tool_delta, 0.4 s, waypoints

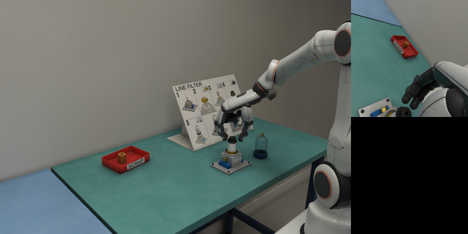R 225 486 1174, -3 100 3, -97 -4 26, 38, tips 21 37 176, 34 96 178, 9 97 178, -14 57 93, -30 55 85. Base. Camera 614, 0 33 94, 100 0 0

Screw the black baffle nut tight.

R499501501499505419501t500500500m500500500r500500499l500500500 B500500500
